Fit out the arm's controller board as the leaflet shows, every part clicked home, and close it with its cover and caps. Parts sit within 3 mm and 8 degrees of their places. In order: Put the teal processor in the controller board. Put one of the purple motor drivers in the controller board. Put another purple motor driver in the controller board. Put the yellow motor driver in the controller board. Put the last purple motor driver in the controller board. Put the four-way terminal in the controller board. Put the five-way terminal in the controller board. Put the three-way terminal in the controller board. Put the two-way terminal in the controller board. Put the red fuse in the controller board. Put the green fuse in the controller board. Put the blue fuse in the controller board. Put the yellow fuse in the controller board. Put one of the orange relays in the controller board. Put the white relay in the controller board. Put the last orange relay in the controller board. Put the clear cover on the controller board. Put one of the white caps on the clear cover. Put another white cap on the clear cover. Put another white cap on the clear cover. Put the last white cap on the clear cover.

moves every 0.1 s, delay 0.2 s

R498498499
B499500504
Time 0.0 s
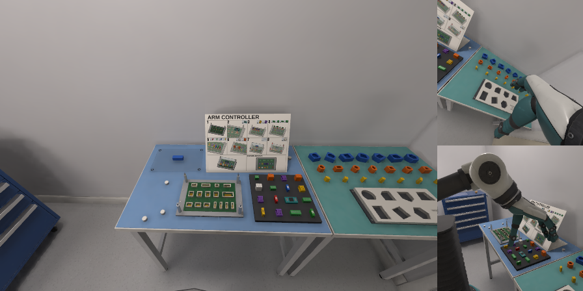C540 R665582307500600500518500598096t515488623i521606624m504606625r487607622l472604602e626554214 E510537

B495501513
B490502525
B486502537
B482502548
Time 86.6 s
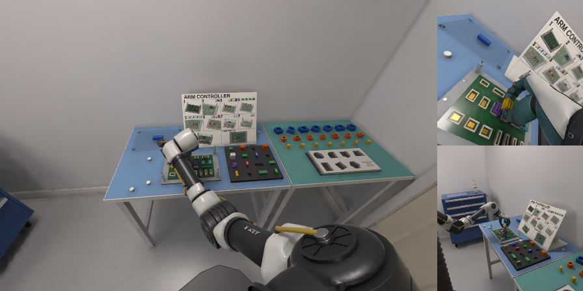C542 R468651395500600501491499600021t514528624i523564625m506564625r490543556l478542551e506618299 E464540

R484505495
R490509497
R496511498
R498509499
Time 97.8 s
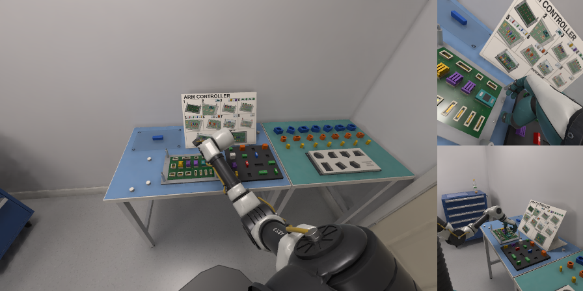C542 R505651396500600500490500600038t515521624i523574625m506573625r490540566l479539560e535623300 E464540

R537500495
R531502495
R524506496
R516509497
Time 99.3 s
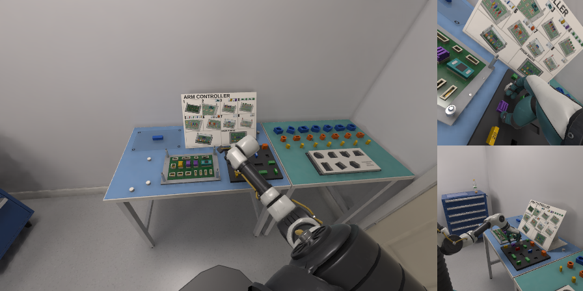C542 R526658394500600500490500600038t515521624i523574625m506573625r490540566l479539560e561621296 E464540

R501506497
R501507498
R500508498
R500507499
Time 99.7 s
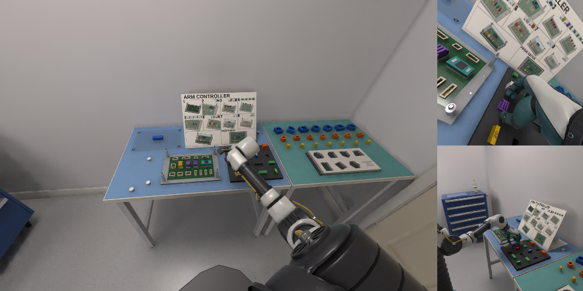C542 R527660393500600500491500600038t515521624i523574625m506573625r490540566l479539560e561621295 E464540

R500505499
R500502499
hold
hold
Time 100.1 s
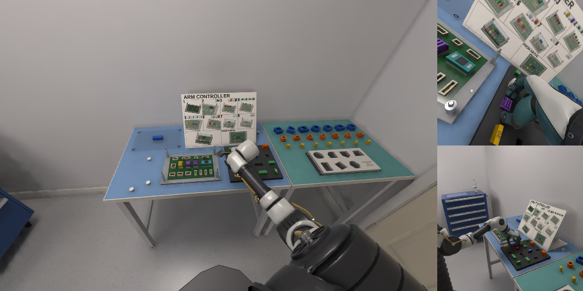C542 R527663393500600500491500600038t515521624i523574625m506573625r490540566l479539560e560622294 E464540

hold
Rt500504500i500495500m500495500
hold
Rt500504500i500495500m500495500
Rt500503500i500495500m500495500
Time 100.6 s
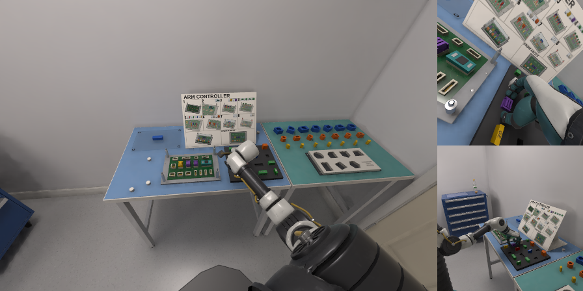C542 R527664393500600500491500600036t515521624i523573625m506572625r490540566l479539560e560622294 E464540

Rt500503500i500495500m500495500
Rt500503500i500495500m500495500
Rt500499500i500495500m500499500
Rt501510498i500495499m500495498r500500499l500500499
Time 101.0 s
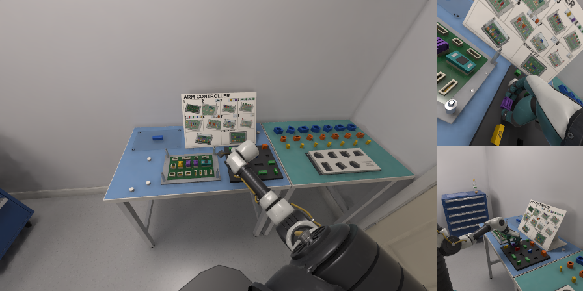C542 R527664393500600500491500600026t515525624i523566625m506566626r490540566l479539560e560622294 E464540

Rt502522493i499491496m500490495r500500497l500500497
Rt503532488i498487494m499486493
R500498499t503530489r500500497
Ri498485495m499486494r500500497l501501498
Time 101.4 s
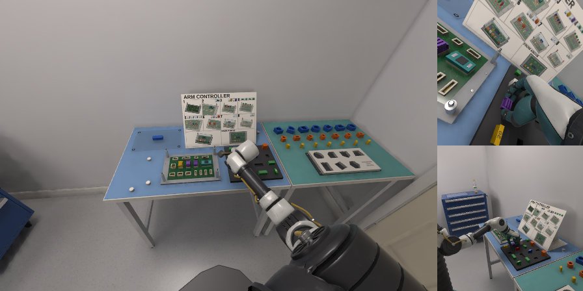C542 R527664393500600500491500600023t515526624i524564625m506564625r490540565l479539559e560622294 E464540

Rt503529489l501501498
Rr500500497l501501498
Rr500501497l500500498
hold
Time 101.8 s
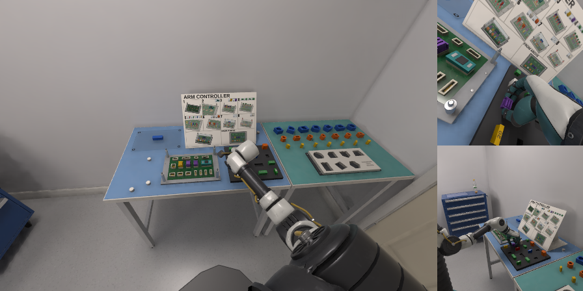C542 R527664393500600500491500600021t515528624i524564625m506564625r490540561l479540555e560622294 E464540

R500496499r500501498l500500498
R500494499
R500493499
R499494498r500501499l500501499
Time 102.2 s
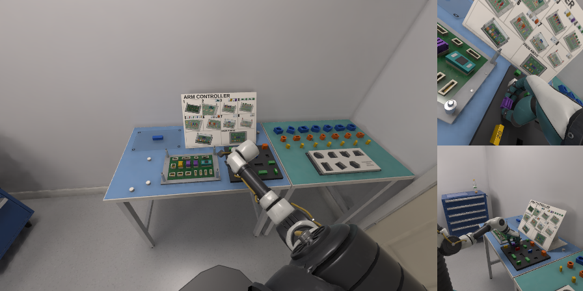C542 R527663393500600500491500600021t515528624i524564625m506564625r490541558l479540553e560622294 E464540

R499494498
R500494499
R500493500r499501499l500501499
R499492499
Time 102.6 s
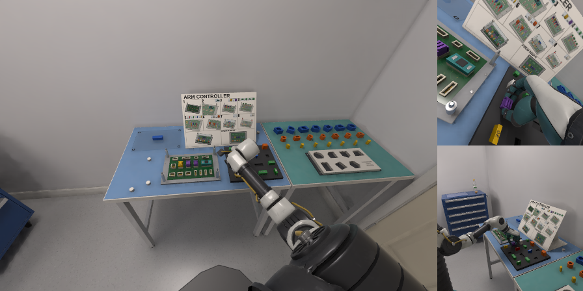C542 R527661393500600500491500600021t515528624i524564625m506564625r490542557l478541552e560622295 E464540

R499489499
R499485499
R497481499
R493479499
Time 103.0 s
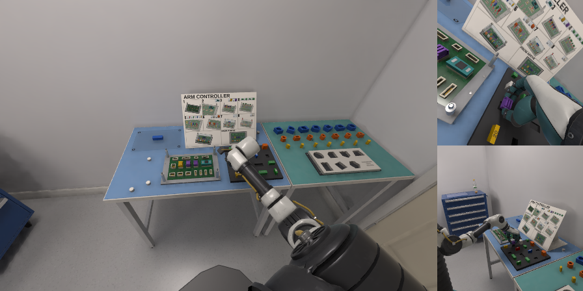C542 R527658393500600500491500600021t515528624i524564625m506564625r489542556l478542551e561621295 E464540

R484484499
R475490498499499500500
R468495498
R465497498500499500500
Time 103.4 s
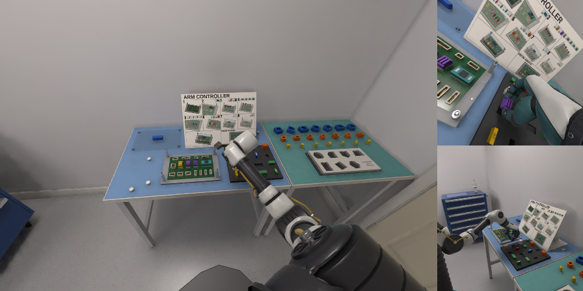C542 R522652393500600500491500600021t515528624i524564625m506564625r489542556l478542551e559621297 E464540

R463498497500499500500
R463498497500499500500
R463497498
R463498499
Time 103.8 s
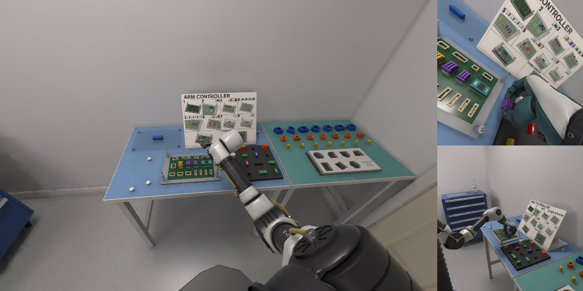C542 R508651393500600499489501599021t515528624i524564625m506564625r489542556l478542551e544624298 E464540

R463498500
R463498500
R463499499
R464499498
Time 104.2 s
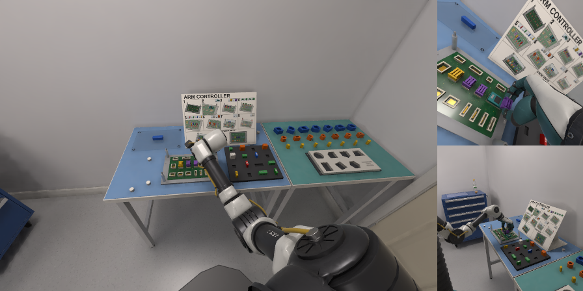C542 R493651393500600499489501599021t515528624i524564625m506564625r489542556l478542551e528624298 E464540

R463499497
R463498496
R463498496
R463497497
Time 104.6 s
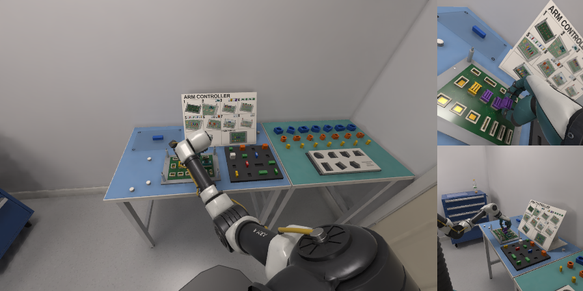C542 R479652393500600499489501599021t515528624i524564625m506564625r489542556l478542551e515622298 E464540

R463498498
R463498498
R464499498
R467499497
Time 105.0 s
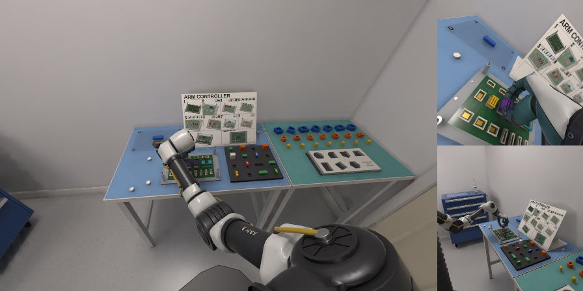C542 R463652393500600499489501599021t515528624i524564625m506564625r489542556l478542551e503617298 E464540

R475503497
R483508498
R491512499
R496511499
